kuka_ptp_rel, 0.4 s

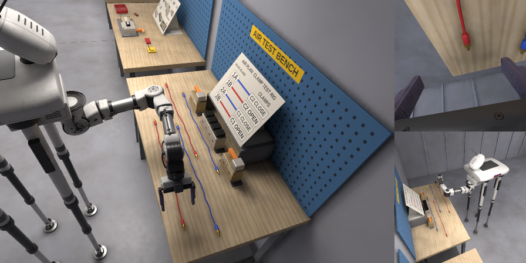R joints -3 97 84 106 -97 -64 -5, 524 -485 974, -9 -49 -87, 98 -17 -1, 110. Torso joints 611. Base. Camera 298 -894 1880, 38 59 -72, 89 -44 11

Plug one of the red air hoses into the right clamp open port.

PTP_REL {A1 0.08, A2 -1.84, A3 2.66, A4 0.91, A5 3.40, A6 1.73, A7 -0.98}
GRIP(64.5)
